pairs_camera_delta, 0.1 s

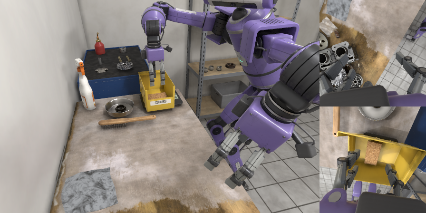R -22 -144 1060, 3 85 53, -21 -52 83, 84. L 167 116 484, -27 67 69, 60 -44 66, 128. Camera 592, -3 -85 -53

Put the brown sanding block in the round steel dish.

R: position x=+2 y=+35 z=+20 rotation rx=-0.1 ry=+0.0 rz=+0.0 | L: position x=+0 y=+0 z=+0 rotation rx=+0.1 ry=+0.0 rz=+0.0
